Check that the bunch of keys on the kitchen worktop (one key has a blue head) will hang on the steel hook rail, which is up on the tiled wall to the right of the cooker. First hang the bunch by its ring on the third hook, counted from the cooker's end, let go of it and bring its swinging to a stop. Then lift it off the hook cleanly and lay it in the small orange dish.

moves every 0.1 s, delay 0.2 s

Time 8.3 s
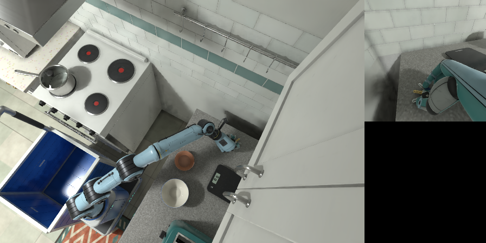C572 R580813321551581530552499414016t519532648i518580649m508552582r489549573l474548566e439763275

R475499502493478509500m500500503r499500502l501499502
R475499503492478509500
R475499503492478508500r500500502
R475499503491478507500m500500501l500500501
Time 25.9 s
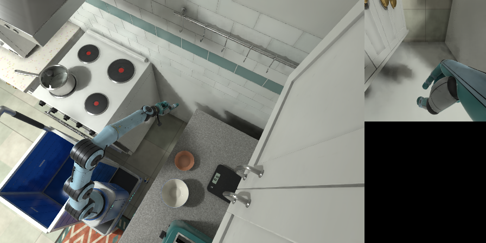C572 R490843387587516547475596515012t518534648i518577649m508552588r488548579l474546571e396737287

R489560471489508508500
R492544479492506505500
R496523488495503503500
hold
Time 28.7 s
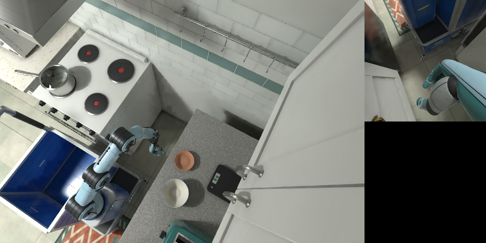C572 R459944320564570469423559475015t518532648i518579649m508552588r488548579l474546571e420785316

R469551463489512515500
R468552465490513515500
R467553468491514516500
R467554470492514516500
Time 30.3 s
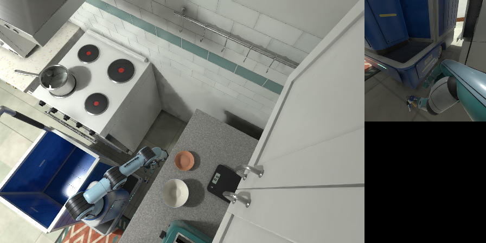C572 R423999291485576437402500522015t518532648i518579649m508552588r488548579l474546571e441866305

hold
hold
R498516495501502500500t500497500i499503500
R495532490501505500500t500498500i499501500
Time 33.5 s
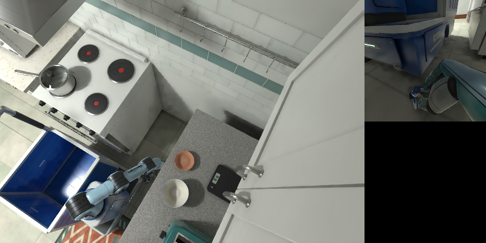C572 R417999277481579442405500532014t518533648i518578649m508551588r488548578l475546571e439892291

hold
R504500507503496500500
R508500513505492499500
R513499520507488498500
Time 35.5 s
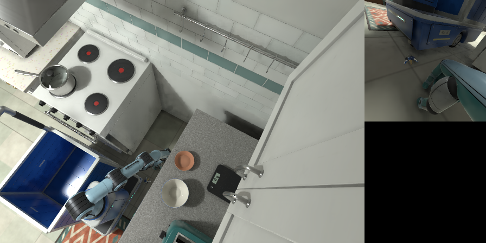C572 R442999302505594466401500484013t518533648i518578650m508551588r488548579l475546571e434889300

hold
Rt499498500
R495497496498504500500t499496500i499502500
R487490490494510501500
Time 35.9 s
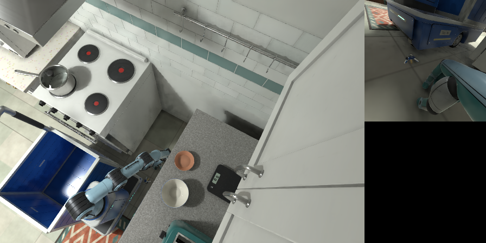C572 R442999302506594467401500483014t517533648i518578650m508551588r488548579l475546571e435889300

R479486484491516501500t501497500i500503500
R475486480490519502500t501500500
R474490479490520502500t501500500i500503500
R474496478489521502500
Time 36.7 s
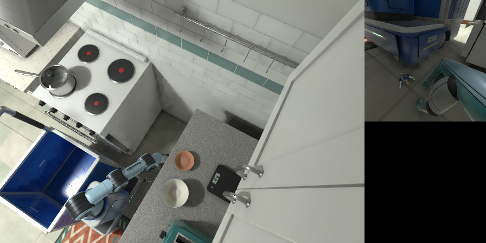C572 R429999291489586451402498518020t518529648i518583650m508551588r488548579l475546571e439885297

R480503478492516502500
R482506478494512501500
R487506481
R493505489498503500500
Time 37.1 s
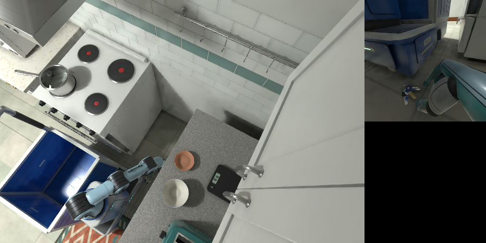C572 R421999283477580445408499538022t518528648i518583650m508551588r488548579l475546571e442887291

R498502495
hold
hold
hold
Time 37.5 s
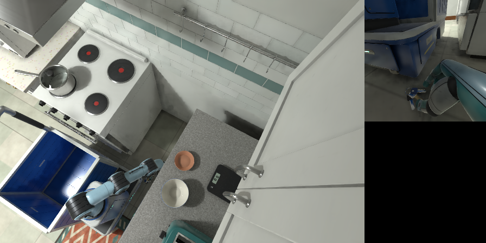C572 R419999280474579444409500542022t518528648i518583650m508551588r488548579l475546571e443889288

R498503497500497500500
R497507494500495500500t500501500i500498500
R496510493500495500500t500502500
R497510494
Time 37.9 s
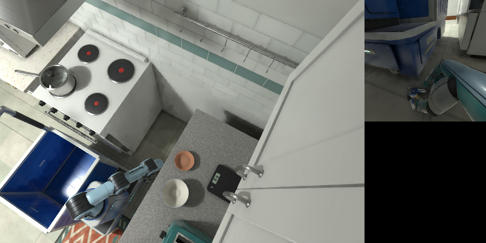C572 R419999279475579444409500541022t518528648i518583650m508551588r488548579l475546571e443889288

R497507496
hold
hold
Rt499502500i499497500
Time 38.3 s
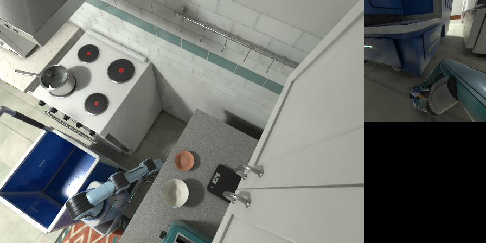C572 R418999277477579443407500538019t518530648i518582650m508551588r488548579l475546571e441892288

Rt500505500i500494500
Ri500493500
Rt500506500i501492500
Rt499505500i500494499
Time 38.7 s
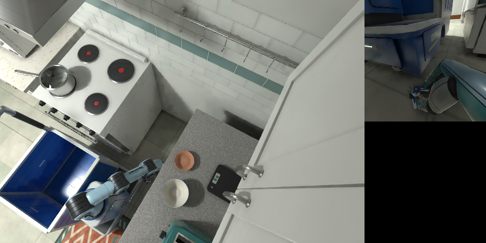C572 R417999277477579443407500537015t518532648i518580650m508551588r488548579l475546571e441892288

hold
Rt499502499i500495499
Rt500505498i501494498m500500497r500500497l500501498
Rm500500496l500500497
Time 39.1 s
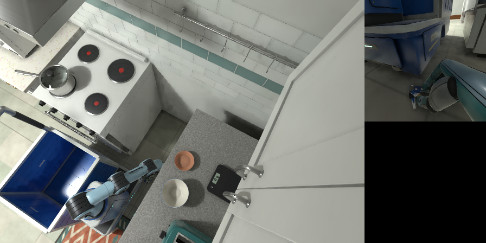C572 R417999277477579443407500537008t519536649i518573649m508551588r488548579l475546571e441892288

Ri501496499r500500496
Rt499502500m500500496r500500497l500500497
R501500501501499500500r500500497
R502499504502498500500m500501497r500501497l500501498
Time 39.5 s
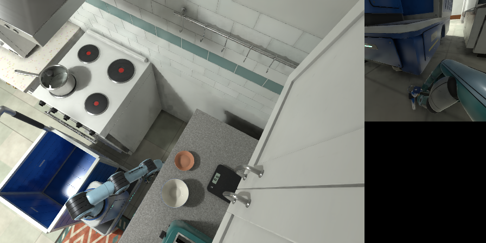C572 R417999277477579443407500537004t519539647i519570649m508551585r489548575l475546568e441892288

R505499508503497499500
R507499512504496498500
R510499516506494498500
R513499518508493497500
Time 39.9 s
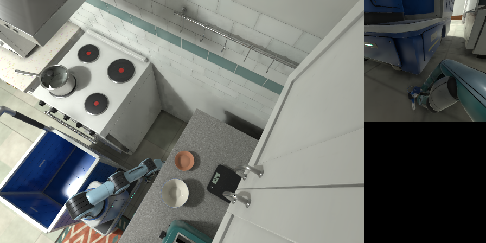C572 R418999279479580444406500535004t518538648i519569649m508552581r489549572l474547566e441891288

R513499517508493497500
R509499511
hold
R501500501501499500500
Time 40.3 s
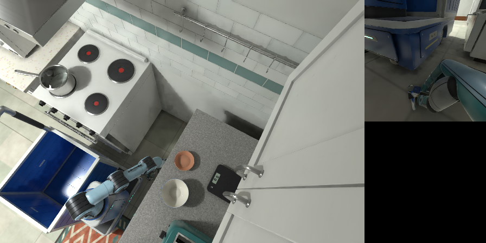C572 R423999284485585449404500528004t518538648i519569649m508553581r489549572l474547566e440889292

R500500500
hold
R501500501501499500500
R504500507503495499500
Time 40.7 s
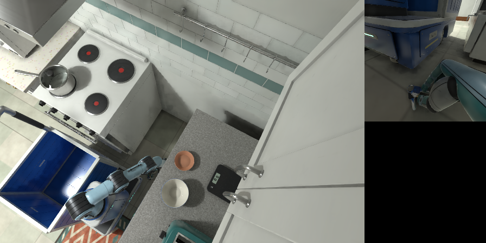C572 R423999285486586450404500527004t518538648i519569649m508553581r489549572l474547566e440888292

R509499514505490499500
R513499520507485499500
R516499523509483499500
R517499524510481499500
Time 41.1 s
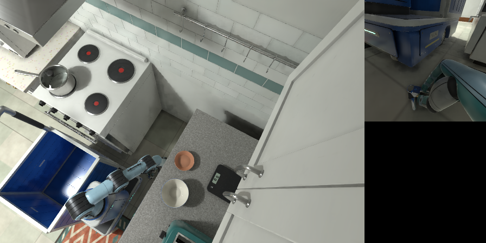C572 R425999288490588453402500521004t518538648i519569649m508553581r489549572l474547566e439887294

R518499525510481499500
R518500524510481500500
R517500524510481500500
R518500524510481501500
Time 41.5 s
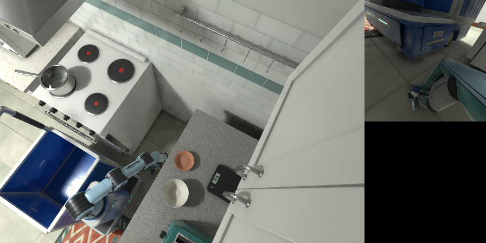C572 R431999296500592462400499500005t518538648i519569649m508553581r489549572l474547566e436886299

R518500524510481501500
R518500524510485501500
R518500523509490501500
R514500517506495501500
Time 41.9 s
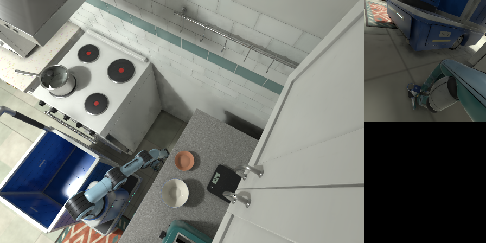C572 R437999304505596473402499478005t519538648i519569649m508553581r489549572l474547566e433886302

hold
hold
R500501500501500500500t500502499l500500499
hold
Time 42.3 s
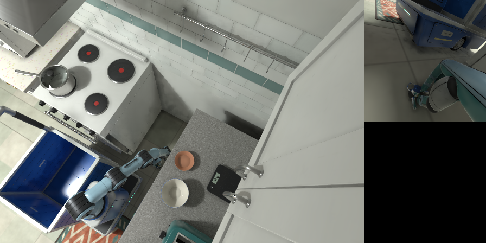C572 R441999310506598479404500472005t518538648i519569649m508553581r489549572l474547566e433886303

Rt500503499
Ri500496499m500500499r499501499l501501499
R500500500i500497499r499500500l501501500
R500498500t499501500i499501500m500500502r500500502l501500502
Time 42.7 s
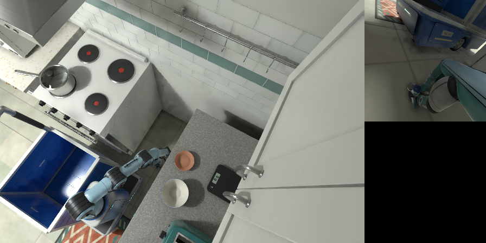C572 R441999310506598480404500472005t518538648i519569649m508553581r489549572l474547565e433886303

R500493500t500498500i499506500r500501504l501498504
R500486500t500494500i499511500r500501504
R500481501499504498500t500493501i499510501m499500503r500500502l500499503
R498483502496510493500r500500502l500500502
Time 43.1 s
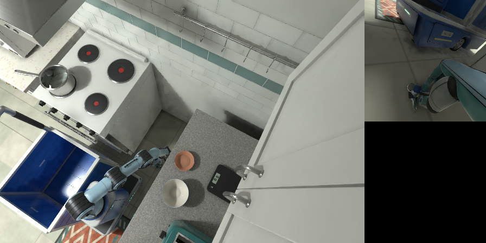C572 R441999310506598480404500472007t518537648i519572649m508553583r488550574l475547567e433885303

R498487503495516489500t500498500m499500503r500499502l500500502
R496490503494519487500m500500503
R497492503494520487500
R498493504494520487500m500500502r500499501
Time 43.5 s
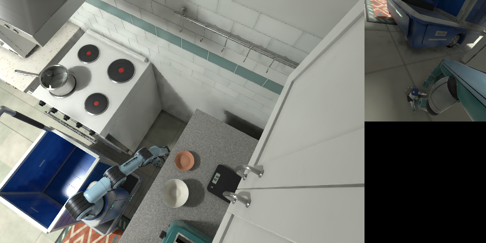C572 R441999311511596476402507483017t518531648i518580650m507552586r488549577l475546570e435877306

R498494503495521487500
R498495503495521487500r500499501
R499495503496521487500
R498495503496521487500
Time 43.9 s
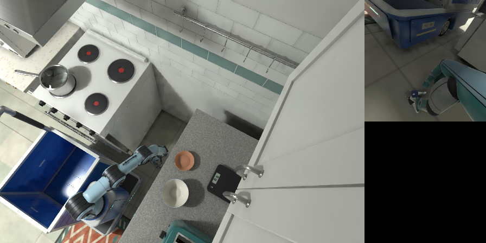C572 R440999311519592466403522505017t518531648i518581650m507552588r488548578l475546571e435871308

R499495504497521487500i500499499
R499495504498522487500
R499496504498522488500i500499500
R499497503498522488500
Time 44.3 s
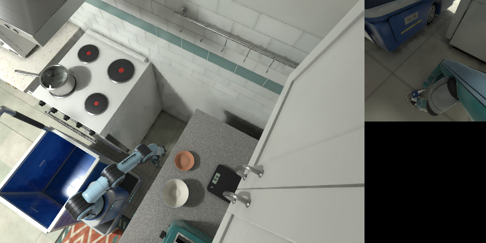C572 R440999312523587457411537527017t518531648i518580649m507552588r488548579l475546571e434866310

R500497504499522489500
R500497503499522489500
R500497503500523489500t500501500
R500497503500523489500
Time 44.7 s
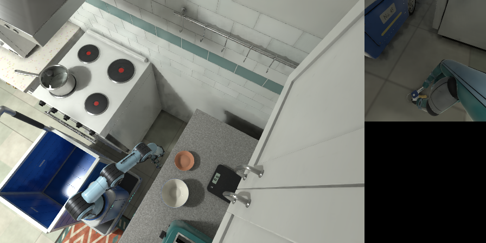C572 R440999313522583449426549547017t518531648i518580649m507552588r488548579l475546571e434862311

R500498503501523489500
R501498503501523489500
R501498503501523490500
R501498502501523490500
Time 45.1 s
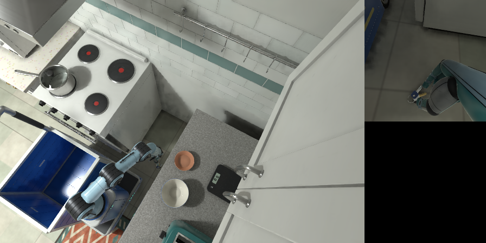C572 R440999313518581444448557564016t518532648i518580649m507552588r488548579l475546571e433859312

R501498502502523490500
R501499502503523490500
R501499502503523491500
R501500502503523491500e503495508
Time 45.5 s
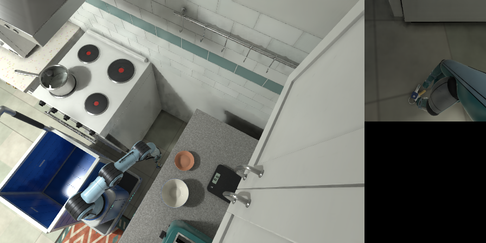C572 R440999314512580441473560575016t518532648i518580649m507552588r488548579l475546571e433856313

R501500501503523491500e504495509
R501500500504523491500e502496508
R501500500504523491500
R500501500505523491500
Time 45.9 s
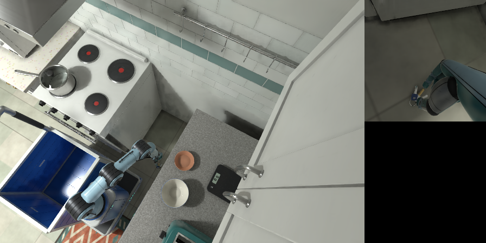C572 R440999315504581442501558581016t518532648i518580649m507552588r488548579l475546571e434855314

R500501500505523491500i500499500
R500501500506522491500
R501501500506522492500
R500502499507522492500
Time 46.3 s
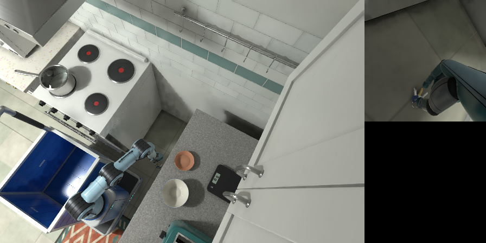C572 R440999315497584446528552580016t518532648i518580650m507552588r488548579l475546571e433854315

R500503499508523492500
R500503499508523491500
R499504498508522492500t500501500
R499504497509522492500
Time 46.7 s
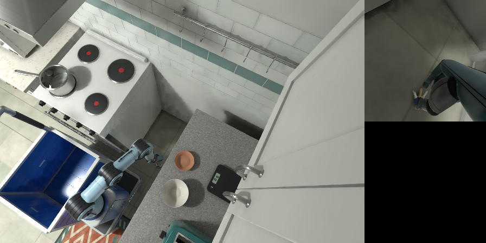C572 R440999315491589455553542574016t518532648i518579650m507552588r488548579l475546571e432855316

R499505496509522492500
R499505497510522492500
R498506497511521492500
R498506496511521491500
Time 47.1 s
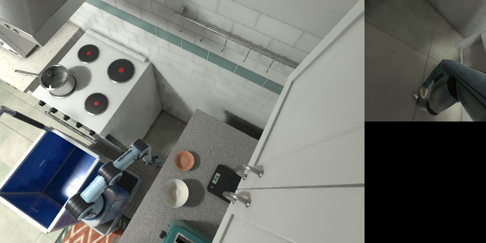C572 R439999315489594467573530561015t518533648i518579650m507552588r488548579l475546571e430857316

R497509495511519492500i500499499
R497512494510517493500
R497513494508513495500i500499500
hold
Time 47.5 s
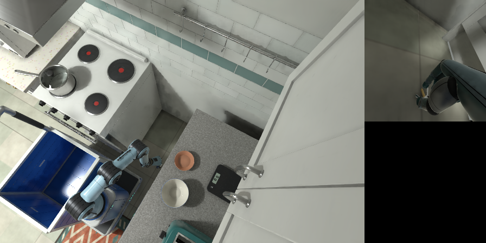C572 R439999314492598481588516545014t518533648i518579649m507552588r488548579l475546571e426862316

hold
R500501500501501499500
R500500500
hold
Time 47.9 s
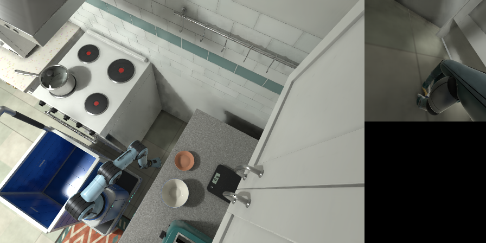C572 R438999313493599488592511537014t518533648i518578649m507552588r488548579l475546571e424867316

R500500500500499499500t500501500i500498500
R497503498501497497500t500504500i500495500
R495507497502495495500i500495500
R495510496t500504500i500494500
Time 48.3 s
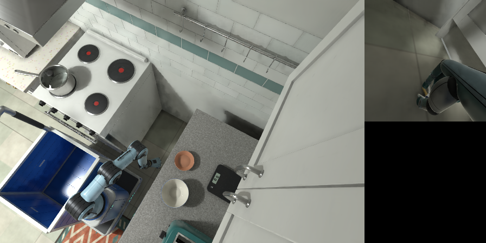C572 R438999314494599488592510538013t518534648i519578649m507552588r488548579l475546571e424867316

R497510497t500504500
R500509498
R500507499i500496499
R501506499t500505499i501493498m500500497r500500497l500501498
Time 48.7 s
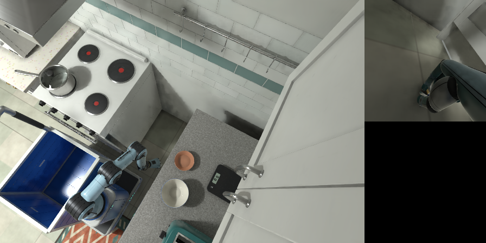C572 R437999312499599489591506541005t518539648i519571650m507552588r488548579l475546571e422871315

R500505499t499501500i500501500m500499500r500500501l500500501
Rr500500501l500500501
R500502499m500500502
Ri499506502
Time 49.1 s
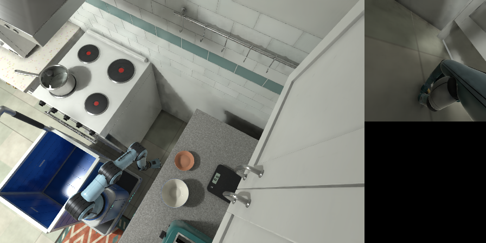C572 R438999312499599490591505541000t518542647i519566648m507552587r488548578l475546570e422874314

Ri499507502
Ri498508502
Ri498509502
Rt500503500i499502501
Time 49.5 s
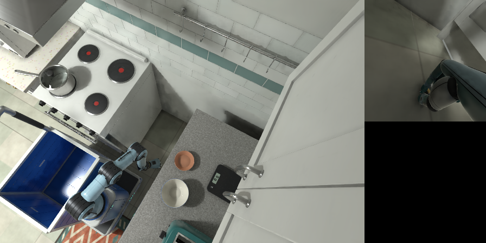C572 R438999312499599490591505542000t518541648i520566648m507552588r488548579l474546571e422874314

Rt500505500i500500501
hold
Rt500505500i500499501
Rt500504500i500499501
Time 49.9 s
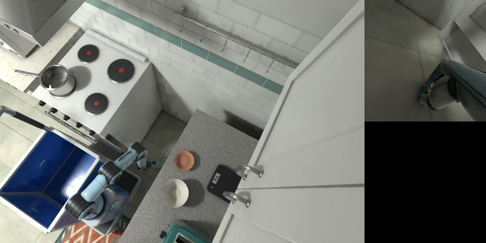C572 R438999312499599490591505542000t518544648i519565648m507552588r488548579l474546571e422874314

Rt500504500i500498501
Rt500504500i500497501
Rt500504499i500498499m500500499r500500499l500500499
Rt501510497i501493497m500500496r500500497l501500497
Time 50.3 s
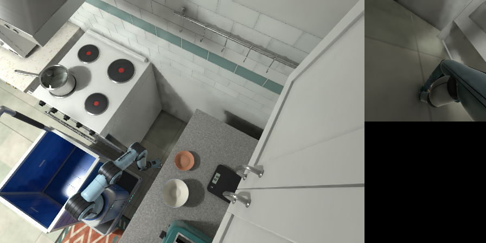C572 R438999312499600490591505542000t518547648i520563649m507552588r488548579l474546571e422874314

Rt501511496i501492497r500500496
Rt501510497m500500496l501501497
Rm500500496r500500496l501501497
Rm500500496l501501497
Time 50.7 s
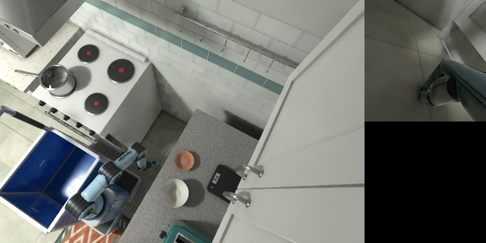C572 R438999312499600490591505541000t518549648i520562649m507552585r488548576l475546568e422874314

Rm500500496r500500497l500501497
Rm500500496r500501497l500500497
R498500498r500501497l500500497
R498498498500500500500t501509497m500500498l500500498
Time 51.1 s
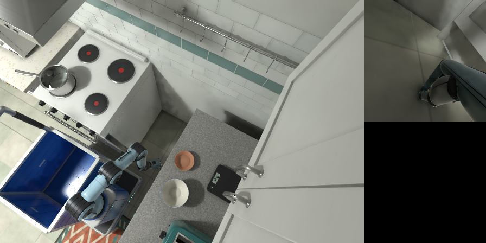C572 R438999312499600490591505541000t518549648i520562649m507552580r488548572l475548565e422874314

R498495498501500497500t501505498i501495498m500500501r500500501l500500501
R499492500502500495500t500501499i500498499m500499506r500499505l500499504
R499492500503500493500t500495500i499505500r500499504
R499494499503500492500t500492500i499508500m500500504l500499507
